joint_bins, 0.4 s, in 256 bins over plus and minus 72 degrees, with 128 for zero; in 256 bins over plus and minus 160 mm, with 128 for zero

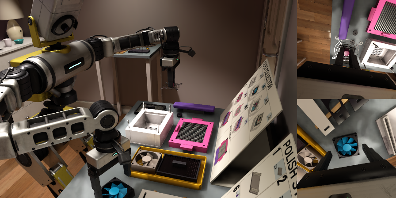R joints 83 65 -85 112 -93 90 -114, 402 -287 857, 0 0 -100, -33 -94 0, 95. L joints 90 57 -77 110 -85 103 55, 410 243 943, 0 0 -100, 1 -100 0, 16. Torso joints 328. Base. Camera 710 -734 1351, -35 83 -43, 93 36 -6

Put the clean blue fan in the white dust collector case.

127 128 128 128 127 127 129 221 128 128 128 128 128 128 128 24 128 128 128 128
